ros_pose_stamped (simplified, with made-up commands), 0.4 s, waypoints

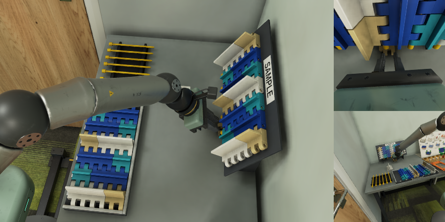R 660 374 862, 64 6 -77, 9 -100 0, 22. Base. Camera 570 -123 1695, -5 53 -84, 99 10 0
pose: {position: {x: 0.6598, y: 0.3744, z: 0.8623}, orientation: {x: -0.939, y: -0.041, z: -0.340, w: 0.014}}
gripper: {position: 0.0220}
base: {forward: 0.0000, left: 0.0000, turn_left: 0.000}

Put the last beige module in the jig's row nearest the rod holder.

pose: {position: {x: 0.6604, y: 0.3742, z: 0.8609}, orientation: {x: -0.939, y: -0.044, z: -0.340, w: 0.016}}
gripper: {position: 0.0490}
base: {forward: 0.0000, left: 0.0002, turn_left: 0.000}
